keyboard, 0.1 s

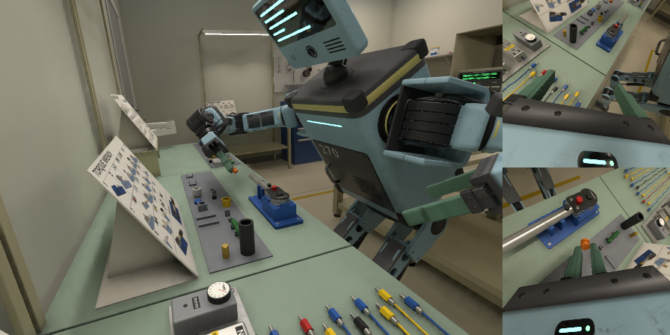R -82 236 801, 50 70 -51, -18 -49 -85, 16. L 254 173 352, -57 57 59, 72 0 69, 110. Base. Camera 368, -2 28 96, 100 6 0

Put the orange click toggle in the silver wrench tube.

R> r1 w11 e3 l3 x3
